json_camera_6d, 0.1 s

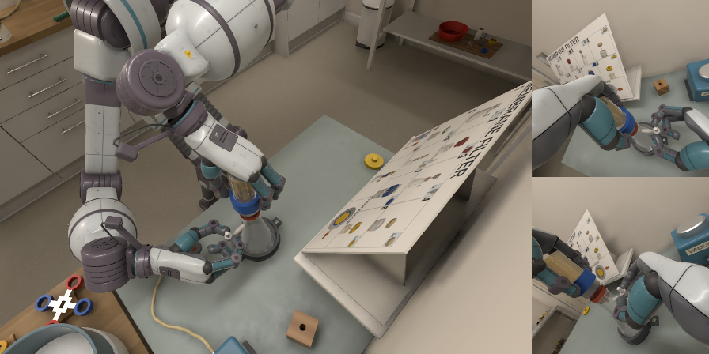R -68 120 621, 71 -43 56, 69 54 -48, 3, tips 24 42 133, 27 75 135, 9 54 93. L -42 35 562, 10 59 80, -95 -18 25, 63, tips 22 -17 153, 30 -100 154, 6 -100 155. Camera 1525, -9 -59 -80
{"right": {"position": [-0.068, 0.120, 0.621], "rotation": [0.093, -0.728, -0.679, 0.694, 0.537, -0.480], "gripper": 0.003, "thumb": [0.024, 0.042, 0.133], "index": [0.027, 0.075, 0.135], "middle": [0.009, 0.054, 0.093]}, "left": {"position": [-0.042, 0.035, 0.562], "rotation": [-0.289, 0.789, -0.542, -0.952, -0.180, 0.246], "gripper": 0.063, "thumb": [0.022, -0.017, 0.153], "index": [0.030, -0.100, 0.154], "middle": [0.006, -0.100, 0.155]}}

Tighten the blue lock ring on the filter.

{"right": {"position": [-0.068, 0.121, 0.621], "rotation": [0.093, -0.728, -0.680, 0.694, 0.537, -0.480], "gripper": 0.001, "thumb": [0.024, 0.043, 0.133], "index": [0.026, 0.074, 0.135], "middle": [0.009, 0.054, 0.092]}, "left": {"position": [-0.042, 0.036, 0.563], "rotation": [-0.290, 0.789, -0.542, -0.952, -0.180, 0.247], "gripper": 0.049, "thumb": [0.022, -0.024, 0.153], "index": [0.030, -0.092, 0.155], "middle": [0.006, -0.093, 0.155]}}
